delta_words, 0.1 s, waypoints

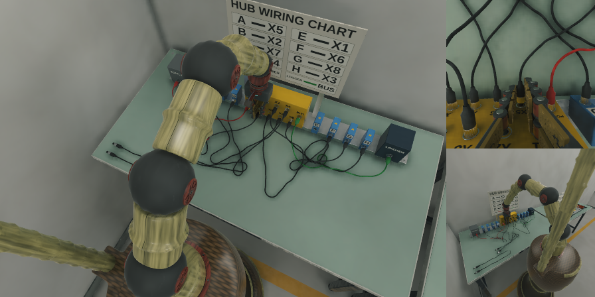R 48 1002 659, 0 100 -1, -89 0 45, 14. Base. Camera 1923, -8 89 45, 100 9 0

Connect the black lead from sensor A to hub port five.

R right 5 up 3 away 11 tipaway 0 close 6 B500500500
